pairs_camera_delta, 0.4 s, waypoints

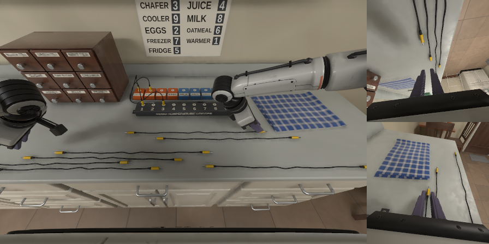R 299 20 524, 71 45 55, 1 77 -64, 17. L -535 65 422, -71 46 54, 1 77 -64, 17. Base. Head 0 50. Camera 450, 0 -64 -77

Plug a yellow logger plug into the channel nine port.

R: position x=+17 y=+14 z=+15 rotation rx=-0.1 ry=+0.0 rz=-0.2 | L: position x=+0 y=+0 z=+0 rotation rx=+0.1 ry=+0.0 rz=-0.3 | base forward=+0 left=+0 turn_left=+0.0
